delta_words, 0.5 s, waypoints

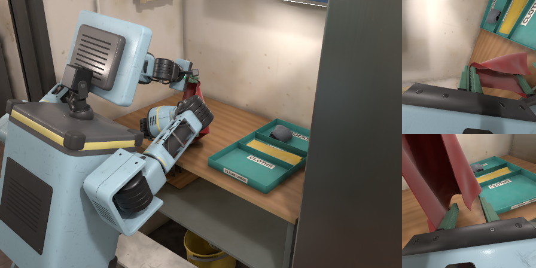R -39 816 1544, 74 36 56, 60 0 -80, 51. L -25 601 1569, 51 45 73, -26 89 -38, 3. Base. Camera 969, 0 47 88, 100 0 0

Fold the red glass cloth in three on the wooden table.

R right 5 up 2 near 1 tipaway 0 close 40 L right 0 open 2
